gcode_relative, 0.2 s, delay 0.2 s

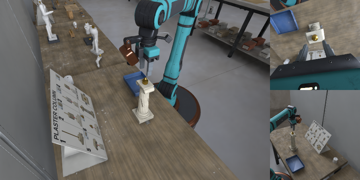R 475 92 322, 0 0 -100, 33 94 0, 50. Camera 913 439 717, -54 -50 -68, -69 72 2

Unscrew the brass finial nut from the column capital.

G91 G1 X-0.8 Y0.2 Z-11.2 A-0.2 B0.5 C-2.2 S47.0
